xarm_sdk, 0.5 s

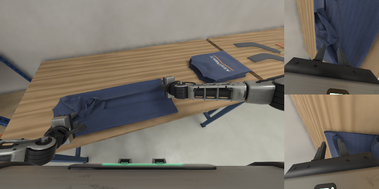R 528 -130 844, 75 20 -63, -61 -16 -78, 38. L 298 332 851, 73 19 -65, -66 -3 -75, 38. Base. Head 0 54. Camera 113 0 1314, 58 0 -81, 0 -100 0
right.set_servo_cartesian([528.4, -130.1, 844.4, -129.0, -0.1, -75.1])
right.set_gripper_position(290)
left.set_servo_cartesian([297.5, 332.0, 850.9, -130.9, 5.8, -80.3])
left.set_gripper_position(293)
base.move(0.0, 0.0, 0.0)
head.move(0.0, 54.4)

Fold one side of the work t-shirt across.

right.set_servo_cartesian([501.2, -136.5, 851.1, -138.6, 0.0, -75.4])
left.set_servo_cartesian([278.5, 333.7, 857.4, -148.9, 3.0, -80.3])
